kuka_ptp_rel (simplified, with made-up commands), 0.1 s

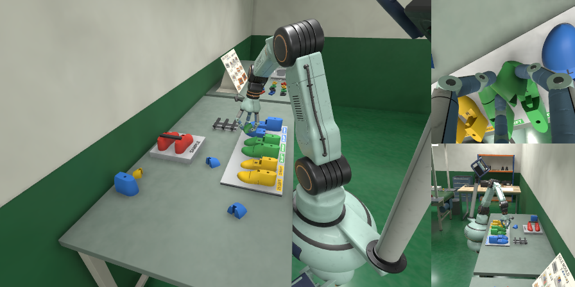R joints 94 16 109 24 59 77, 9 -443 102, 14 0 -99, -99 7 -14, 36, tips 0 -19 144, 28 11 146, -27 11 146. Torso joints 120. Base. Camera 425 396 598, -25 -81 -54, -95 30 -1

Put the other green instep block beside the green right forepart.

PTP_REL {A1 2.41, A2 -1.71, A3 2.61, A4 1.03, A5 -1.70, A6 5.28}
GRIP(21.8)
